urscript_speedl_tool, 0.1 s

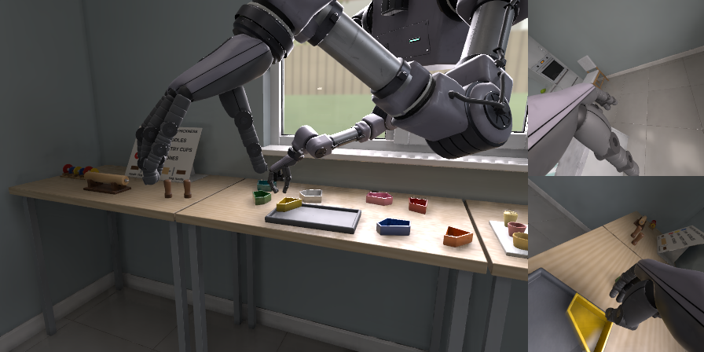R 58 352 1254, 3 100 -2, -94 4 35, 18, tips 15 30 124, 22 63 125, 5 63 125, -11 40 66, -27 38 59. L -63 77 374, 0 100 0, 98 0 22, 96, tips 15 12 123, 26 -105 124, 5 -106 125, -16 -106 122, -40 -102 103. Base. Camera 429, 0 23 97, 100 1 0

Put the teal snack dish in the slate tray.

speedl(in_tool([-0.119, 0.073, -0.043, -0.05, 0.03, 0.62]), a=5) # right
rq_move(208) # right
set_thumb([0.000, 0.000, 0.000]) # right
set_index([0.000, 0.000, 0.000]) # right
set_middle([0.000, 0.000, 0.000]) # right
set_ring([0.000, 0.000, 0.000]) # right
set_little([0.000, 0.000, 0.000]) # right
speedl(in_tool([0.000, 0.000, 0.000, 0.00, 0.00, 0.00]), a=5) # left
rq_move(0) # left
set_thumb([0.000, 0.000, 0.000]) # left
set_index([0.000, 0.000, 0.000]) # left
set_middle([0.000, 0.000, 0.000]) # left
set_ring([0.000, 0.000, 0.000]) # left
set_little([0.000, 0.000, 0.000]) # left
set_base([0.000, 0.000, 0.00])
